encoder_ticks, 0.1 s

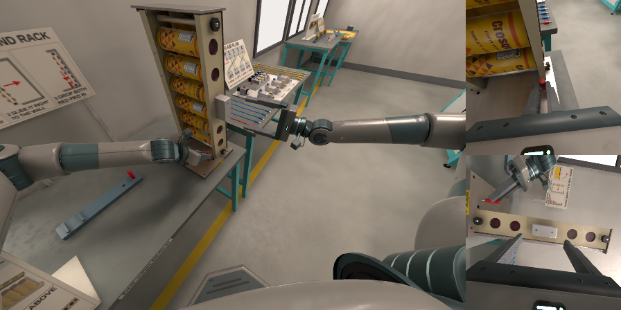R joints 95 68 -117 121 -96 -20 -94, 626 -181 295, 60 80 0, 0 0 100, 110. L joints 81 34 -103 113 -140 44 55, 645 0 83, 49 -51 -71, -72 -69 0, 14. Torso joints 699. Base. Camera 134 -18 624, 66 -14 -73, -21 -98 0
3131,2820,720,3427,955,1823,981,110,2974,2433,880,3339,451,2550,2673,14,699,0,0,2048

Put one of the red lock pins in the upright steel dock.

3132,2820,720,3428,954,1823,981,110,2972,2393,877,3284,458,2535,2668,7,699,0,0,2048
